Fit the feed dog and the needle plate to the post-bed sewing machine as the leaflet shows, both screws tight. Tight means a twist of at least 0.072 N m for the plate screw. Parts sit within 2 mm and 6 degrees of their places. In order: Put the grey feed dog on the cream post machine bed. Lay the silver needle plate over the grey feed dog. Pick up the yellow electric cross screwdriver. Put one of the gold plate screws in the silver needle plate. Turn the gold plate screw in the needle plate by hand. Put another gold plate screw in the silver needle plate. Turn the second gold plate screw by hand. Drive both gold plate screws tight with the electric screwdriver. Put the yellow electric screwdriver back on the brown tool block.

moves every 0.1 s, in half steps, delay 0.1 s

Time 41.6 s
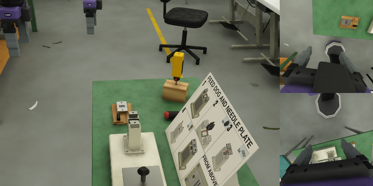C531 R413603472499600500497500600094e377562397 L453626578499600500502500400094e374549559

hold
B504500500
B514500500
B527500500
B541500500
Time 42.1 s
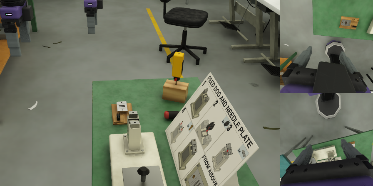C531 R416603472500600500497500600094e382562397 L457626578500600500502500400094e379549559

B552500500
B561500500
B566500500
B568500500
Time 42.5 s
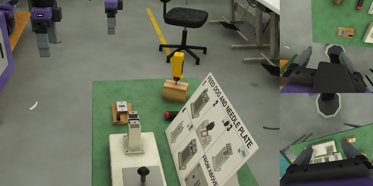C531 R441603472499600500497500600094e406562397 L481626579499600500502500400094e402549559

B566500500
B560500500
B552500500
B540500499
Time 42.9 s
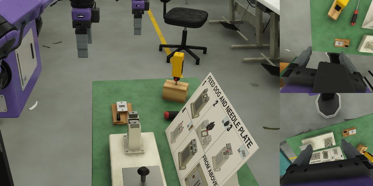C531 R466603473498600500497500600094e430562398 L506627579499600500502500400094e427549560

B527500499
B513500500
hold
hold
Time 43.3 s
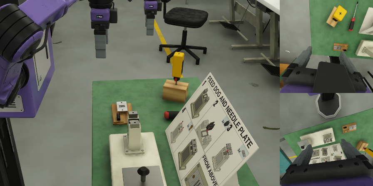C531 R473603473499600500497500600094e437562398 L513627579499600500502500400094e434549560

hold
hold
hold
hold
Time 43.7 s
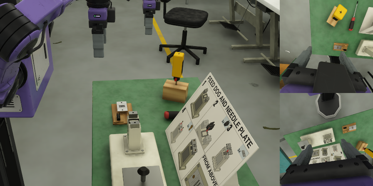C531 R472603473499600500497500600094e437562398 L513626579499600500502500400094e434549560

hold
hold
R501510512
R507522526500498500493
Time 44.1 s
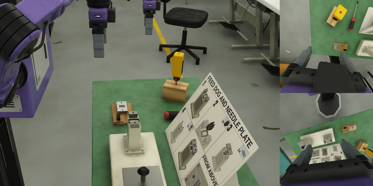C531 R472603473499600500497499600094e437562398 L513626579499600500502500400094e434549560

R509536547
R513548561500498500494
R514558573500498500500
R516568581500496500495
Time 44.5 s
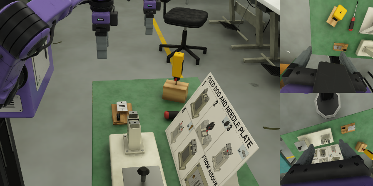C531 R474610481499600500496500600081e443562404 L513626579499600500502500400094e434549560

R515574583
R516578581502496500494
R514580579502496500500
R514582577502496498495
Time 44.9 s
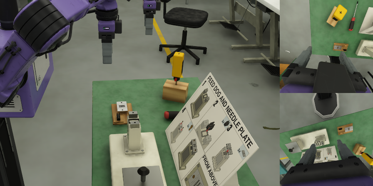C531 R476621493498600500494500600070e451563414 L513626579499600500502500400094e434549560

R512584573502496498500
R512584569502496498494
R511584563
R511586559502496500494
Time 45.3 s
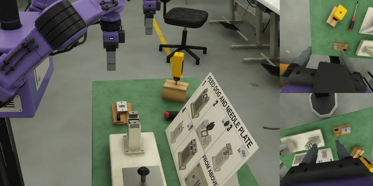C531 R478635505499600500492500600053e459567424 L513626579499600500502500400094e434549560

R509588553
R509590549502496500495e533532554
R508592544
R508594540500496498500
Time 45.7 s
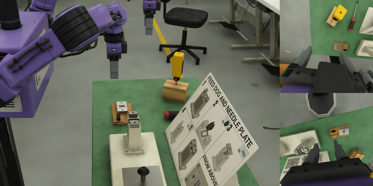C531 R480649513498600500490500600048e464572432 L513626579499600500502500400094e434549560

R508596536
R508598534
R508600531
R508602529502498500503
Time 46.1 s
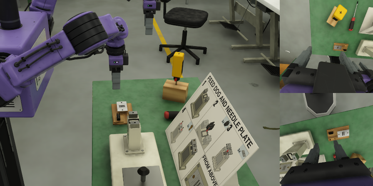C531 R481662518499600500489500599048e469579440 L513626579499600500502500400094e434549560

R507606524
R505606522502498500496
R501600518
R501588514
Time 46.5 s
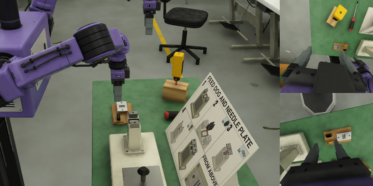C531 R482678521498600500489500599051e472588446 L513626579499600500502500400094e434549560

R499570510500498498505
R502552508
R500532504
hold
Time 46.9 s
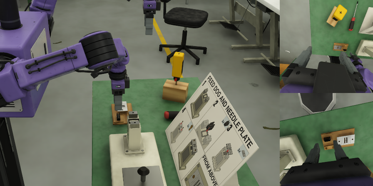C531 R482688523499600500488500599046e474594449 L513626579499600500502500400094e434549560

hold
hold
R500500500
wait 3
R500506500500500500503
R500516500500500500497
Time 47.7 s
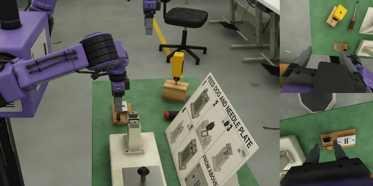C531 R482689523499600500488500599046e474594449 L513626579499600500502500400094e434549560

R502528500
R502536500500502500497
R502542502
R502544504
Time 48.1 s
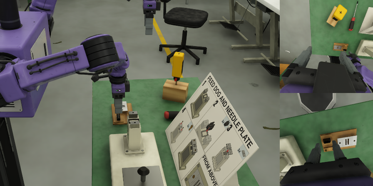C531 R482693523499600500488500599040e474597450 L513626579499600500502500400094e434549560

R502542504502500500500
R502540504e501520512
R500532502
R500524500
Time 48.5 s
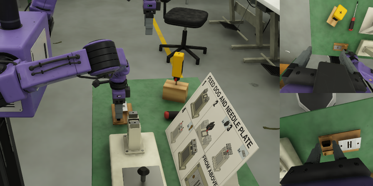C531 R482699524499600500488499599040e475601452 L513626579499600500502500400094e434549560

hold
hold
R500502500
hold
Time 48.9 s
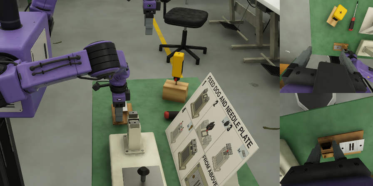C531 R482701524499600501488499599040e475601453 L513626579499600500502500400094e434549560

hold
R500500500500500500490
hold
hold
hold
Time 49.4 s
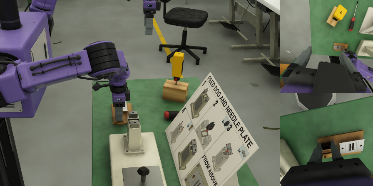C531 R482702524499600501488499599030e475602453 L513626579499600500502500400094e434549560

R500500500500500500490
hold
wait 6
R500486500
R500470500
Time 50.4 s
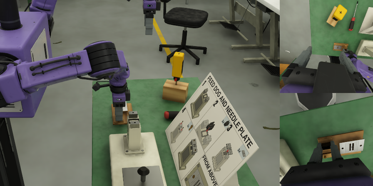C531 R482702524499600501488499599029e475601453 L513626579499600500502500400094e434549560

R500448500
R500432500498502502500
R502414498498514502500
R504402496498528502500
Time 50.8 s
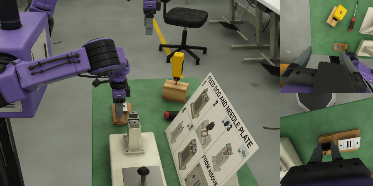C531 R482692524499600500490499599029e474596451 L513626579499600500502500400094e434549560

R507392490500540500500
R511390485500546500500
R509396480500546500500
R509406476500548500500
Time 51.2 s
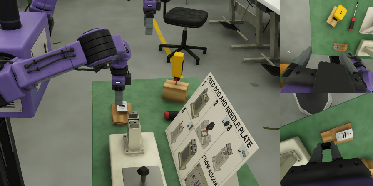C531 R484678522499600501509499600029e472588445 L513626580499600500502500400094e434549560

R509422474498548500500
R510438472498550500500
R512450467500550502500e486466467
R512458461500550502500
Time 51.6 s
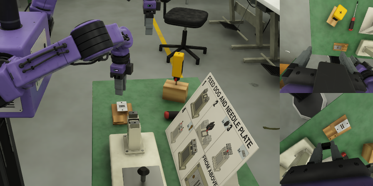C531 R485666519499600501534500594029e470582440 L513626579499600500502500400094e434549560

R515462453500548500500
R515466447500550500500
R515470441500550500500
R515474437500550500500
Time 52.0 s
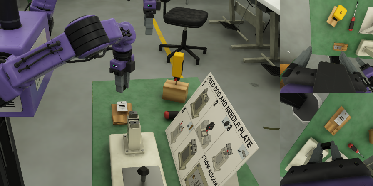C531 R488660512499600501557499582029e468577433 L513626579499600500502500400094e434549560

R518478435498548500500
R520482431498548500500
R520488429498550500500
R522490427500550500500
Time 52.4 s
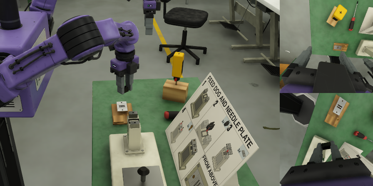C531 R490657502499600501576500565029e465575424 L513626579499600500502500400094e434549560

R522496423500550500500
R523500417500550500500
R525504413498550500500
R525508409498548500500
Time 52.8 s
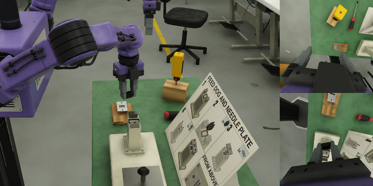C531 R494656490500600502591499542029e462575414 L513626579499600500502500400094e434549560

R523512415498544502500
R520514423500540500500
R515512437500530500500
R511510453500522500500
